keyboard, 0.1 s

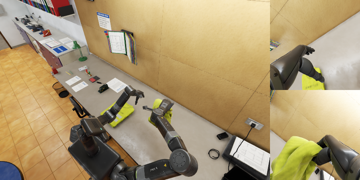R 187 815 687, 29 86 43, 48 -52 71, 10, tips 16 26 125, 22 52 126, 2 50 127, -13 48 122, -28 87 110. L -10 978 920, 0 100 0, -62 0 -78, 96, tips 15 12 123, 21 -106 124, 4 -106 125, -13 -107 122, -28 -104 102. Base. Camera 1359, -4 68 74, 100 6 0

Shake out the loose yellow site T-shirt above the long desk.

R> r7 i1 x10
